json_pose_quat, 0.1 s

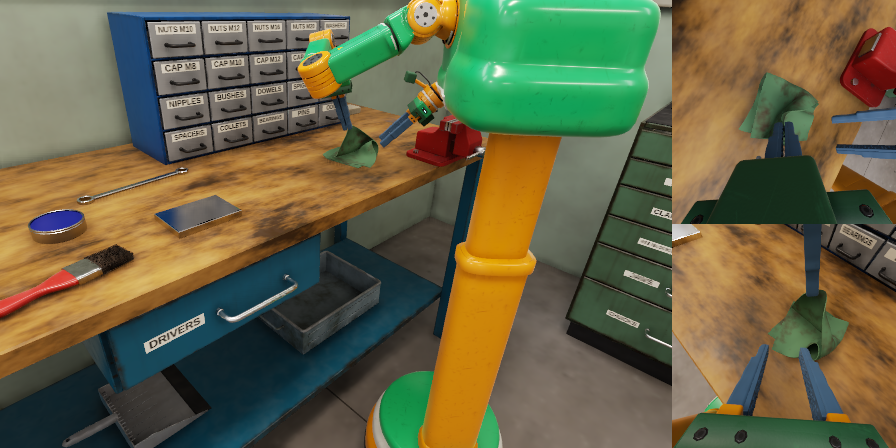R 272 205 957, 5 69 -72, 100 -6 1, 41. L 312 306 981, 24 -31 -92, -15 -95 28, 2. Camera -830 361 1293, 88 -3 -48, -1 -100 4
{"right": {"position": [0.272, 0.205, 0.957], "rotation": [0.253, -0.673, -0.638, -0.277], "gripper": 0.041}, "left": {"position": [0.312, 0.306, 0.981], "rotation": [0.150, 0.978, -0.058, 0.130], "gripper": 0.002}}

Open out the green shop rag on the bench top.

{"right": {"position": [0.272, 0.223, 0.936], "rotation": [0.245, -0.654, -0.658, -0.282]}}
